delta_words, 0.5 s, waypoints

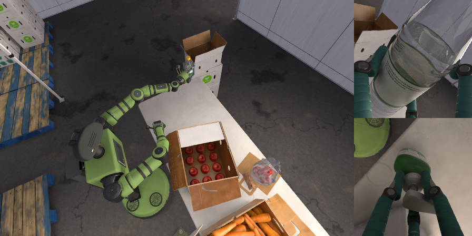R -273 1290 611, -14 98 16, -27 -19 94, 30. L 20 996 1031, 59 9 80, 45 -86 -23, 81. Camera 1455, -8 86 51, 100 10 0

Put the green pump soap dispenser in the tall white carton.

R right 30 up 218 near 24 tipaway 11 ccw 15 tipright 8 close 30 L left 1 up 2 near 2 tipaway 0 close 9
